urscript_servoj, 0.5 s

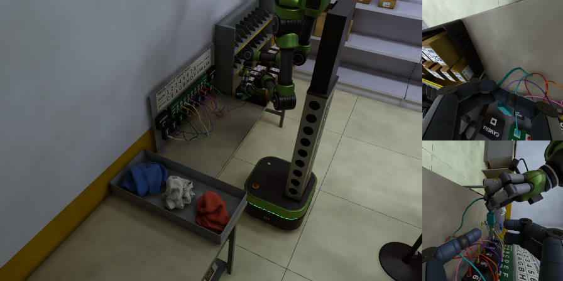R joints -2 -4 85 34 -88 -111, 378 -21 200, -28 92 -28, -17 24 96, 33, tips 0 -26 130, 12 24 131, -12 25 131. L joints -52 -25 109 -35 -76 -34, 334 12 171, 44 -46 -77, 32 88 -34, 0, tips 0 9 128, 12 -3 130, -12 -1 131. Torso joints 811. Base. Camera -375 1806 1490, 35 -65 -67, -88 -48 1
servoj([-0.0335, -0.0647, 1.4900, 0.5881, -1.5340, -1.9371]) # right
rq_move(188) # right
set_thumb([0.000, -0.026, 0.130]) # right
set_index([0.012, 0.024, 0.131]) # right
set_middle([-0.012, 0.025, 0.131]) # right
servoj([-0.9059, -0.4326, 1.9094, -0.6185, -1.3276, -0.5911]) # left
rq_move(255) # left
set_thumb([0.000, 0.009, 0.128]) # left
set_index([0.012, -0.003, 0.130]) # left
set_middle([-0.012, -0.001, 0.131]) # left
set_torso([0.811])
set_base([0.000, 0.000, 0.0000])

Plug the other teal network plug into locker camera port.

servoj([-0.1053, 0.0236, 1.2923, 0.6615, -1.5130, -1.9872]) # right
set_middle([-0.012, 0.024, 0.130]) # right
servoj([-0.9072, -0.4332, 1.9099, -0.6187, -1.3280, -0.5900]) # left
set_thumb([0.000, 0.005, 0.127]) # left
set_index([0.012, -0.001, 0.128]) # left
set_middle([-0.012, 0.004, 0.128]) # left
set_base([0.000, 0.000, -0.0001])
